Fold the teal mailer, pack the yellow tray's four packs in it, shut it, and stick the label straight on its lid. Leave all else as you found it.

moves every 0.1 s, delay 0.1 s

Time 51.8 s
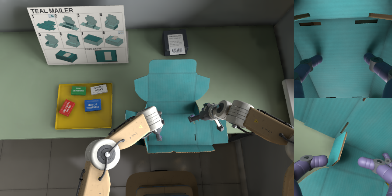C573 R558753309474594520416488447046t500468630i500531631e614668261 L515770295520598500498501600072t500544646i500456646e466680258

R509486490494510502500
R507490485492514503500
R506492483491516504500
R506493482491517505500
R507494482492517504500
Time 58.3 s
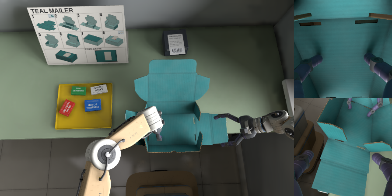C573 R580749288425566496479482596107t500438646i500561647e652684239 L515770295520598499498501600072t500544646i500456646e466680258

R500509512488510512500t500497500i500503500
R501509513488510513500t500492500i500508500
R500508512490509512500t500495500
R500505507494506508500
hold
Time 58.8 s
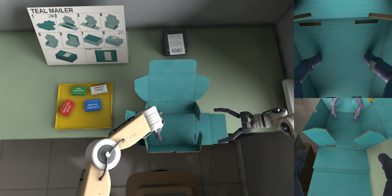C573 R580753295412548498497500600126t500428646i500571647e648693242 L515770295520598500498501600072t500544646i500456646e466680258

R499499499500501500500 Lt500502501
hold
R499499499
hold
Rt500495498i500505498
Rt500485492i500515493 Li500498502
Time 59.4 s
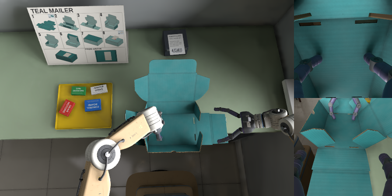C573 R580754295412547499499500600126t500427646i500572647e648695241 L515770295520598500498500600072t500544646i500456646e466680258

Rt500477485i500525486
Rt500476482i500525484
Ri500518487
hold
hold
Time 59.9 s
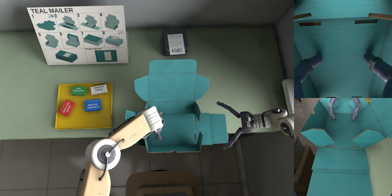C573 R580754295412547499498500600126t500400628i500598632e648695241 L515770295520598500498501600072t500544646i500456647e466680258

hold
R482515500500500501500 Lt500502500
R466531500500500502500
R458537499500500502500
R462531499
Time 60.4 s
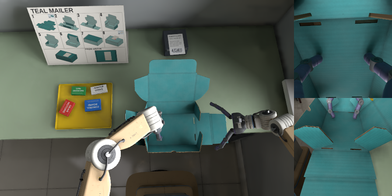C573 R572762295411545498498500600126t500398626i500602629e644700244 L515770295520598499498501600072t500544646i500456647e466680258

R465524499500501501500 Li500498501
R470514499
R474507499
R478502499501500500500t500504504i500496503
R487496499t500503502
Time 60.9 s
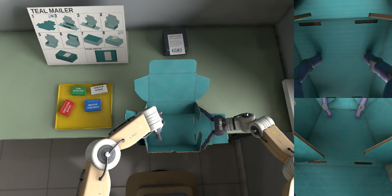C573 R556771295410544498498501600126t500398626i500602629e635709247 L515770295520598500498501600072t500544646i500456646e466680258

R495493498t500506504i500491507
R498490498t500508505i500487509
R499489498
R499489498t500507505i500488508
R499489498t500506504i500491505e503492502
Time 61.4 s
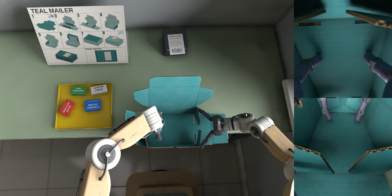C573 R555769295410544499499500600126t500404630i500594634e635709247 L515770295520598500498501600072t500544646i500456646e466680258

R500489498t500506504
R500489499t500511507i500487505
R500490499t500510507
R500490499i500490504
R500493498t500506504i500492504
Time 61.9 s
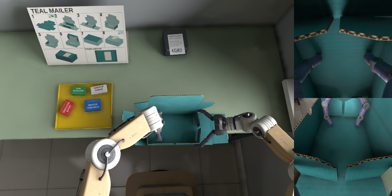C573 R555765295410544499498500600126t500413636i500584639e638706246 L515770295520598500498501600072t500544646i500456646e466680258

Rt500505503i500491504
hold
Rt500505503i500490505
Ri500489505
hold
Rt500506503
Ri500488506 L499504498
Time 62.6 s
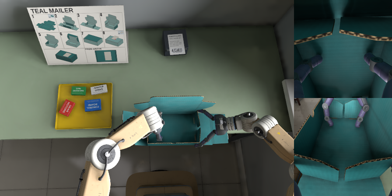C573 R555764295410544498498500600126t500415639i500583640e638706246 L516770295520598500498501600072t500545646i500456646e466680258

L499484498i500498502
L499462498e495473499
Rt500506503i500488505 L498448499501499499500i500501500
L496446498500498499500i500502499
Rt500504503i500490505 L492457499499494498500
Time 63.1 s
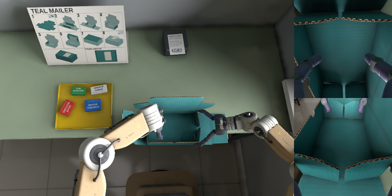C573 R555763295410544499499500600126t500416640i500582641e639706246 L515755295521598501498500600074t500546646i500455648e463671257

Rt500504502i500491504 L486467500498490496500t500499500i500499499
Rt500503502i500492504 L480479501497486494500t500495500i500505499
Rt500501501i500495503 L477486501496484493500t500491499i500511499
Rt500500499i500497502 L477489501496483492500t500488498i500517498
Rt500500499i500498501 L477489501497482492500t500502500i500498500
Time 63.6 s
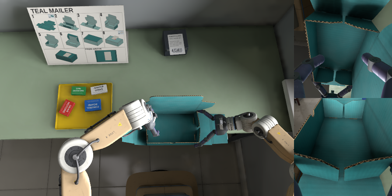C573 R555764295410544499499500600126t500414639i500583641e639706246 L508742296529596503476505597060t500539646i500462646e450664256

Ri500499501 L477490501497482492500t500507499i500492499
Rt500499500i500500499 L477490501496483493500t500507500i500491500
Rt500502501i500497501 L477490501496483493500t500503499i500495499
Rt500503502i500495502 L477490501497483492500i500498499
Rt500505503i500493503 L477490501497483492500t500500499
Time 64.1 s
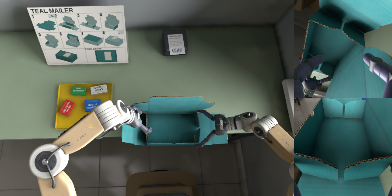C573 R555764295410544498498500600126t500413638i500583640e639706246 L496737297540591509448515584068t500543645i500458645e432667252

Rt500508504i500488505 L478490501497483492500t500499500i500501500
L479492501496483493500t500499499i500500499
Rt500506503i500490504 L479494500495484492500t500499500i500501500
Rt500505503i500492504 L480498498494485491500t500496500i500506500
Rt500504502 L481503496493486491500t500501500i500499500
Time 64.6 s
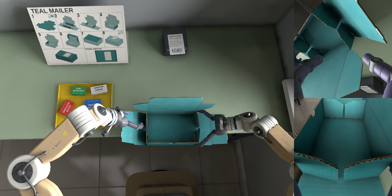C573 R555763295410544498498500600126t500415639i500581641e639705246 L485734298549586517428529563067t500542644i500459644e416671245

Rt500504502i500493503 L483507495491486490500t500498500i500504500
Rt500502501i500496502 L484509494491487489500t500502499i500498499e481514487
Rt500501501i500498501 L484510494491488489500t500498500i500504500
Rt500501500i500499500 L484510493491488489500t500500498i500498498
Rt500501500i500500501 L484511493490487489500t500498499i500503499
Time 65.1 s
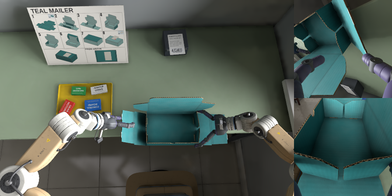C573 R555763295410544499498500600126t500414639i500582641e639706246 L477738296560578517423551538063t500541644i500461644e406678237

Rt500501500i500501500 L484511493491487489500t500500497i500498497
Rt500501501i500498501 L484510493491487489500t500498500i500502500
Rt500503502i500494502 L484510493491488489500t500501500i500497500
Rt500502502i500495502 L484511493491488489500t500501499i500498499
L486510494491488490500
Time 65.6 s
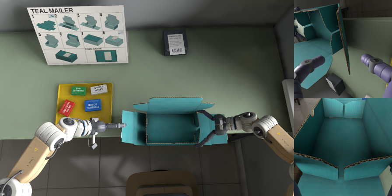C573 R555764295410544498498500600126t500414638i500582641e639706246 L468744293571568520430570510062t500540642i500461643e398686228

L491505495494492493500
Rt500502501i500498501
Ri500499501
Rt500501500i500500501
Ri500501500 L501499499
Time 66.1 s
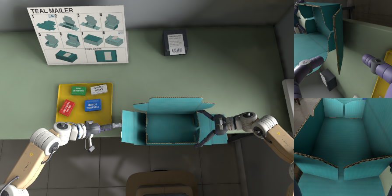C573 R555763294410544498498500600126t500413639i500583641e639706246 L465746292574563522435576499064t500540641i500460641e395689223

hold
R501499499
hold
R501499498i500499500
hold
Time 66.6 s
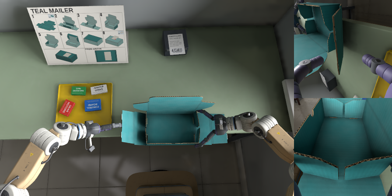C573 R555764295410544498498500600126t500413638i500585640e639706246 L465746292574563522435576499064t500540640i500460641e395689223

Ri500499500
Ri500497501
Rt500504503i500492504 L497506498501500501500t500498500i500503500
Rt500507504i500489505 L490520496501500502500t500495500i500508499
Rt500508504i500488505 L488529495501500502500t500499500i500502500
Rt500505503i500492504 L493528496502499502500t500497500i500506499
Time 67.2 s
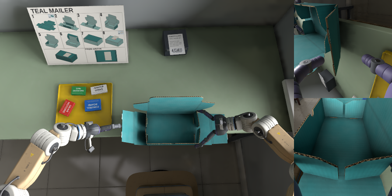C573 R555764294410544498498500600126t500414639i500583641e639706246 L463750291573564522434575499060t500539641i500462641e394691222

Rt500503502i500495503 L502524497502498503500t500502498i500498498
Rt500501501i500497502 L512519497502498504500t500499500i500502499
Rt500501500i500498501 L519509498502498503500t500494499i500508498
Rt500501500i500498501 L523496500502498500500t500501498i500497499
Rt500501500i500499501 L524485503502498499500t500499500i500501499
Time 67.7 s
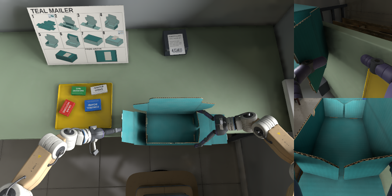C573 R555764294410544498498500600126t500414639i500583641e639706246 L466762290570567526431572500053t500536640i500466639e395696223

Ri500499500 L527478507501499500500t500504499i500493500e509492516
Ri500499500 L529477510501500502500e513490521
Rt500500501i500499500 L533478511500500503500t500502499
L535483510500500503500i500497500
Ri500498501 L536486508500500504500
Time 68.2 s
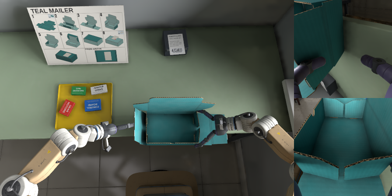C573 R555764294410544499498500600126t500414639i500584640e639705246 L480753295568567528430571500058t500538638i500463639e400693230

Ri500498501 L533491504501499506500i500498500
R500498499t500502500i500499501 L528495500502498508500
L524499498503497509500t500498500i500502500
Rt500501500 L522503498505496511500t500495499i500507499
L521507498508495512500t500491498i500512498
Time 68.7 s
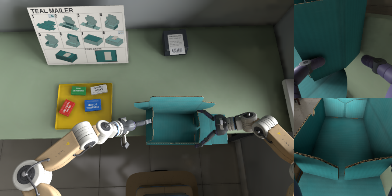C573 R555764294410544498498500600126t500413638i500585640e639705246 L496750297560574531422563500058t500538638i500463638e411691242

Rt500502501i500496502 L519511499509494512500t500487496i500518495
L516515499509495513500t500486495i500519494
L512517498508496516500t500487493i500519491
Ri500496502 L507515498507496516500t500509498i500486498e538496517
Rt500504503i500493504 L505512498505497514500t500513499i500478500e535495514
